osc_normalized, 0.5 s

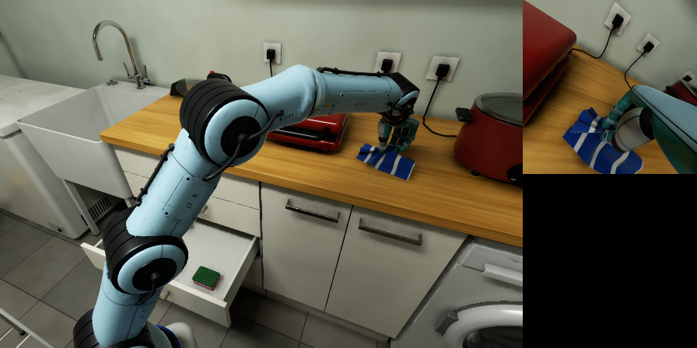R 457 -820 532, 3 -6 -100, 46 -89 7, 0, tips 18 44 148, 25 62 149, 4 58 149, -15 58 145, -33 60 130. Camera -63 -197 1000, 73 -29 -62, -38 -92 -2

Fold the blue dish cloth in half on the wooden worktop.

[-0.149, 0.298, 0.068, -0.339, -0.185, 0.013, 1.00, 0.000, 0.000, 0.000, 0.000, 0.000, 0.000, 0.000, 0.000, 0.000, 0.000, 0.000, 0.000, 0.000, 0.000, 0.000]
